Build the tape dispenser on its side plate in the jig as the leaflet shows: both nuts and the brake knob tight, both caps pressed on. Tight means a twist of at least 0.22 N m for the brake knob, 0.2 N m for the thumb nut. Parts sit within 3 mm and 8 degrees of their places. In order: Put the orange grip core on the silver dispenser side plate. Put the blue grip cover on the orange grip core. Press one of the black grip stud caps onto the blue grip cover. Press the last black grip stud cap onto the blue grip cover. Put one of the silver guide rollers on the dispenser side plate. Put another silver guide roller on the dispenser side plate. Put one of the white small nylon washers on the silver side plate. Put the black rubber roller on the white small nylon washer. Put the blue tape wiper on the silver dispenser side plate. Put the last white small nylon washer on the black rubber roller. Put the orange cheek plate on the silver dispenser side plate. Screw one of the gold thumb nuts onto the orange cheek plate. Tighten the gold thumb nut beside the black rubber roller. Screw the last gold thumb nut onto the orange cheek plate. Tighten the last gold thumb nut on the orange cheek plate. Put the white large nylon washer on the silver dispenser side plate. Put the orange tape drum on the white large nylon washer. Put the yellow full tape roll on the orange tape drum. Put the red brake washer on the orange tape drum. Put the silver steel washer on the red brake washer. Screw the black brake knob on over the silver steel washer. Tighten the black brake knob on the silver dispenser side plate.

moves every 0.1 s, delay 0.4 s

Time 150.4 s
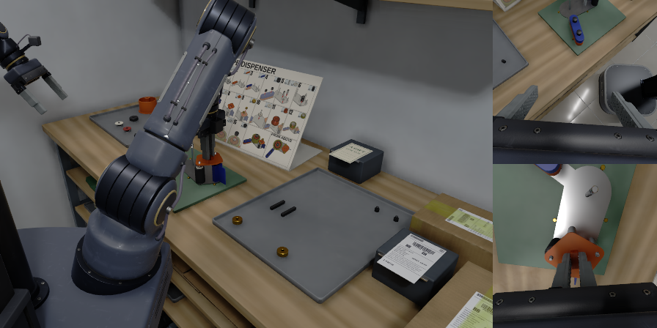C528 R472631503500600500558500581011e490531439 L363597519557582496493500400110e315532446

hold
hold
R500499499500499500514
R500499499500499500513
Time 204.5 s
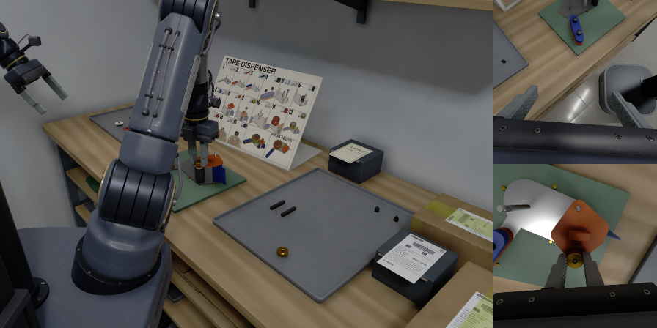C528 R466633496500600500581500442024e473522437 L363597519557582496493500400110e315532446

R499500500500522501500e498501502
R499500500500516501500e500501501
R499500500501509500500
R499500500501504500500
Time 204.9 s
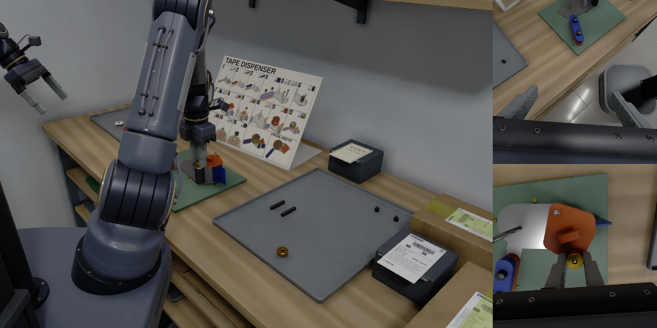C528 R466633496500600500557500418024e470522438 L363597519557582496493500400110e315532446

hold
hold
R499500500500503500500
R499500500500505500500
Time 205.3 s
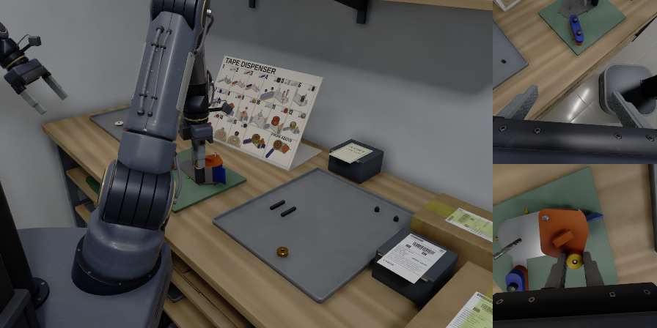C528 R466633496500600500545500410024e470522437 L363597519557582496493500400110e315532446

R499500500500508500500
R498500500500510501500
R498499500501511501500
R499499500501511500500
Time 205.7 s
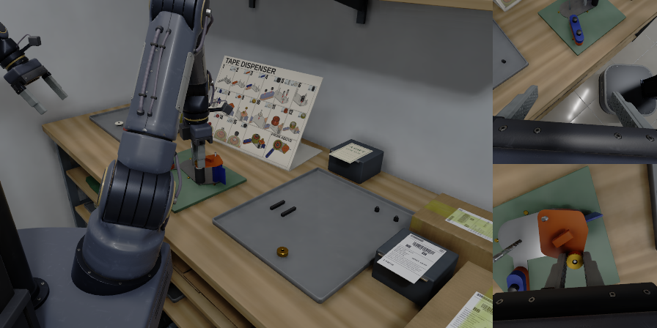C528 R466633496500600500541500409024e469522438 L363597519557582496493500400110e315532446

R499499500500511500500
R499499499500511500500
R499499500501511500500
R500499500501511500500
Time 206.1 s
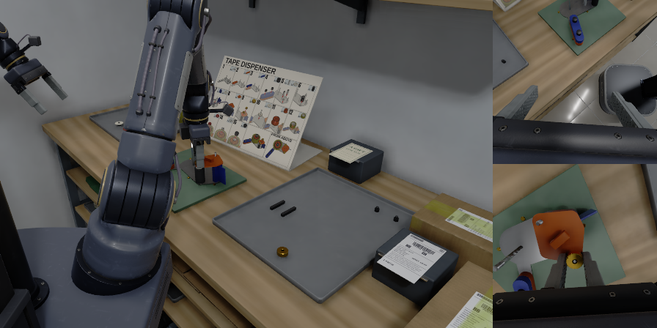C528 R466633496500600500526500403024e468521438 L363597519557582496493500400110e315532446

R500499500500509500500
R500499499500507500500
hold
hold
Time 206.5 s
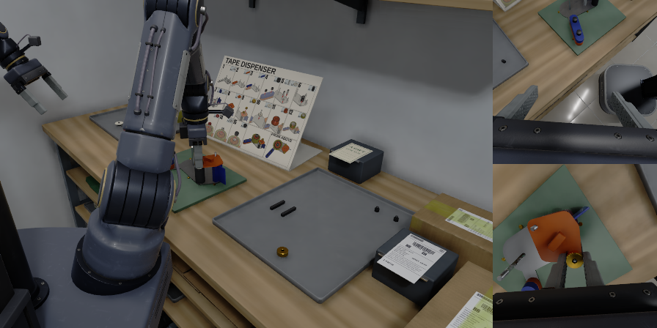C528 R466633496500600500512500401024e467521438 L363597519557582496493500400110e315532446

hold
R500499500500501500514
R500499500500501500510
hold
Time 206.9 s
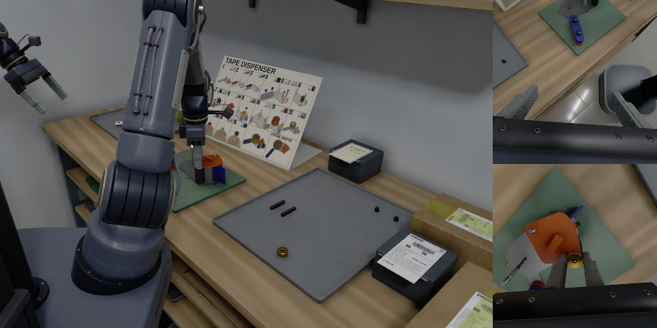C528 R466633496500600500506500400023e466521438 L363597519557582496493500400110e315532446

hold
hold
hold
hold
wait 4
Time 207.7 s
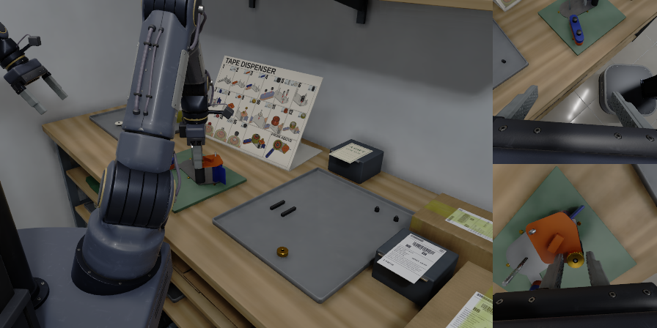C528 R466633496500600500506500400033e466521438 L363597519557582496493500400110e315532446

hold
R501500498
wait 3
R500497499
R500494499
R501489498500498500500
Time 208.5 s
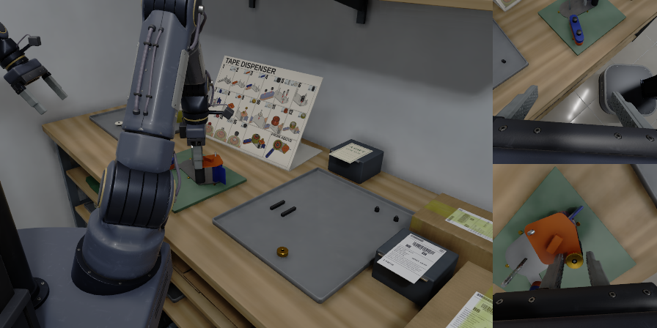C528 R466633496500600500506500400033e466521438 L363597519557582496493500400110e315532446

R502486496500496500500
R504484492500491500500
R508485487500485500500
R512487482500479500500
R514490479500475500500
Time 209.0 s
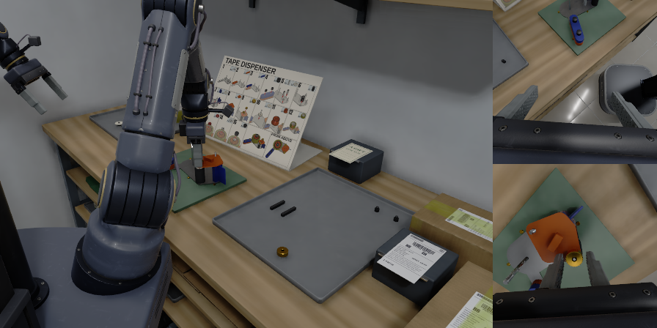C528 R466630495500600500508500400033e467520435 L363597519557582496493500400110e315532446

R516493477500473500500
R518496477500473500504
R520498475500473500500
R523499472500472500500
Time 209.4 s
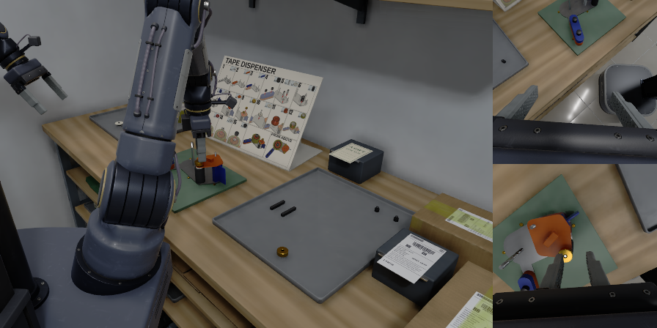C528 R470624490500600500531500405033e472517426 L363597519557582496493500400110e315532446

R523500470499472500500
R523501469499471500500
R522502469500472500500
R522502470500472500500
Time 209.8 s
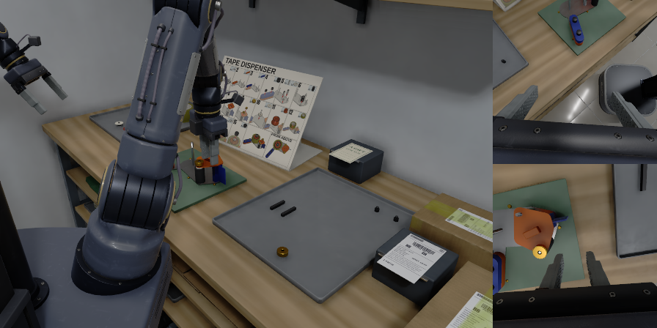C528 R479623479500600501569501428037e477515417 L363597519557582496493500400110e315532446

R522502470500472500500
R523501470500472500500
R522501470500472500500
R521500470500472499505
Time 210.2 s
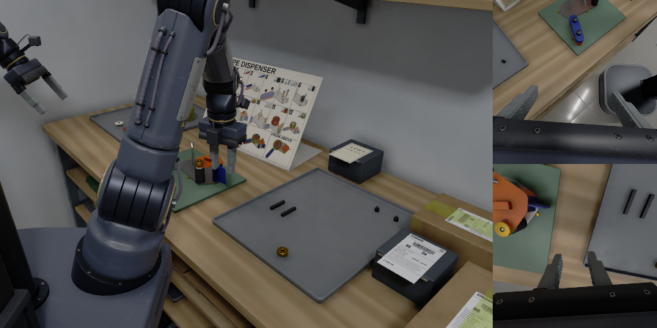C528 R488624466500600500592501461037e480515406 L363597519557582496493500400110e315532446

R521501469500472499500
R520501470499472500503
R521501470499472500500
R521501469500472500500
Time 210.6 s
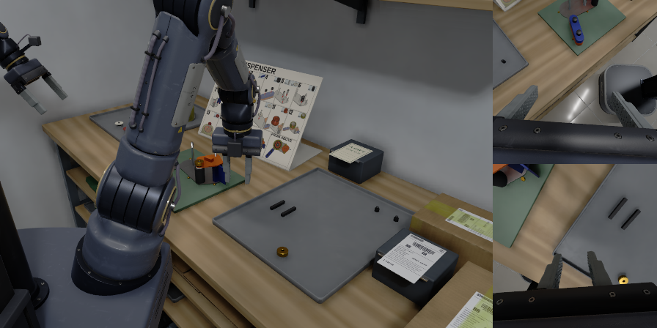C528 R497624454499600501600501501037e480514397 L363597519557582496493500400110e315532446

R522501469500472499500
R524501470500472499500
R523504472500473500500
R521508474500474500500
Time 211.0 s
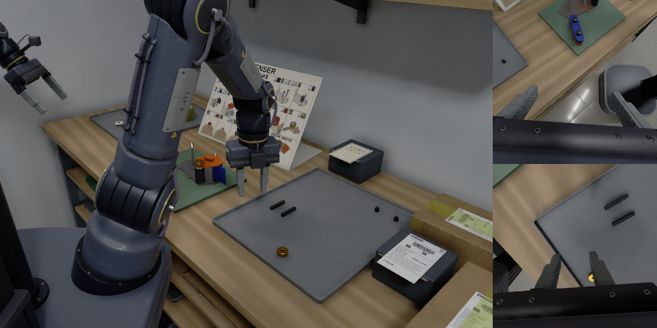C528 R505625443499600500594501535042e479514390 L364597519557582496493500400110e315532446

R517516476500477499500
R514523478500480499504
R509527482499484500500
R505525489500490500500
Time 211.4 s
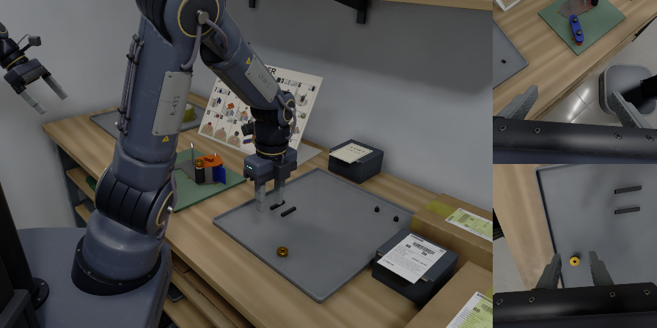C528 R515627429499600500570500572040e478514387 L363597519557582496493500400110e315532446

R503521493500495499500
R501518495500498499504
R500516497500499500497
R500516499
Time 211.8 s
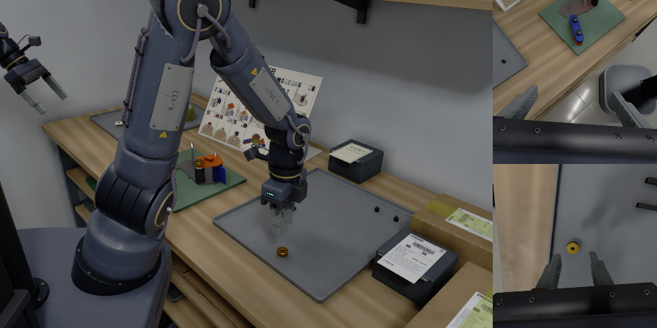C528 R519637423499600500552501586040e481514399 L364597519557582496493500400110e315532446

R500514501
R499512501
R499508500
R500505499
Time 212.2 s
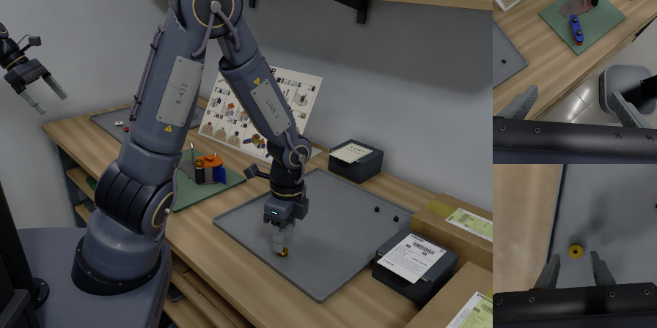C528 R519645421500600500550501587041e485517408 L364597519557582496493500400110e315532446

hold
hold
hold
hold
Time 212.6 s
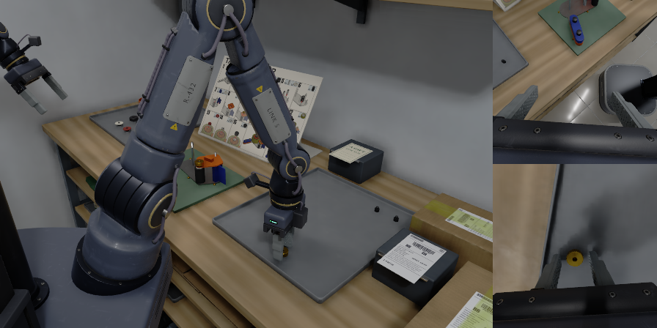C528 R519649422500600500550501587041e488519412 L364597519557582496493500400110e315532446

R499500500500500500471
hold
hold
R500499499
hold
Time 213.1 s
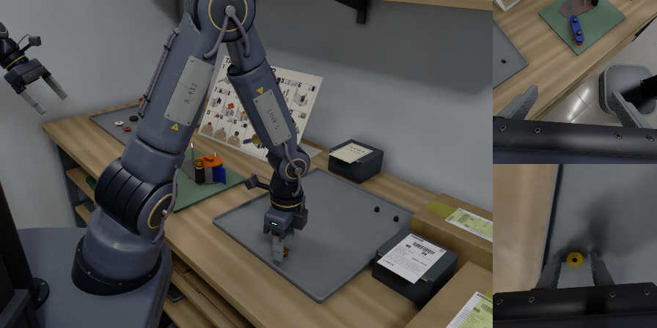C528 R519649422500600500550501587041e488519412 L364597519557582496493500400110e315532446

hold
hold
hold
hold
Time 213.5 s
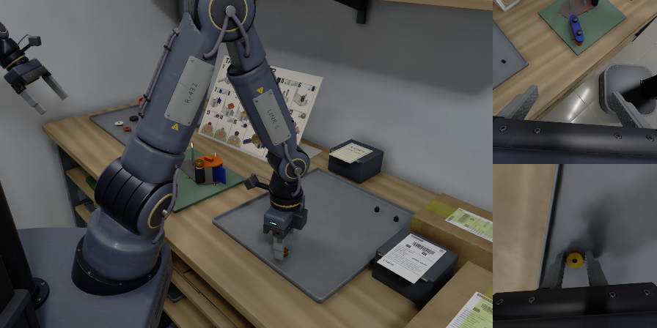C528 R519649422500600500550501587024e488519412 L364597519557582496493500400110e315532446

hold
R500497499
R500493499
R500486499
R500480500
R498475504500498500500
R496472509500495500500
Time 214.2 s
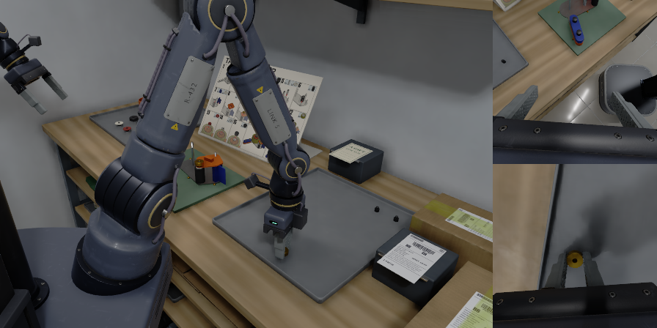C528 R519647422500600500550501587023e487518411 L364597519557582496493500400110e315532446

R493471515500491500500
R489470520500487500500
R487470524500484500500
R486472527500482500500
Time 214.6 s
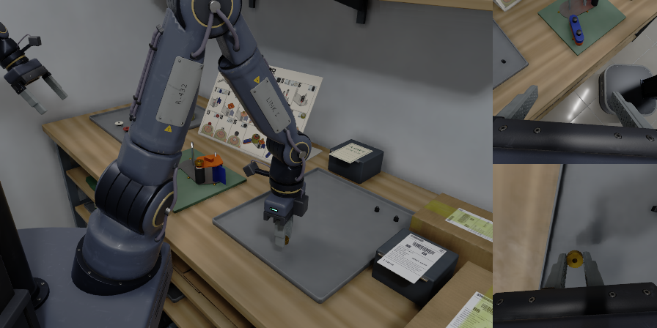C528 R518637425500600500545500589023e482515400 L364597519557582496493500400110e315532446

R485479529500481500500
R485487528500481501500
R484494526500482501500
R484497527501482500500
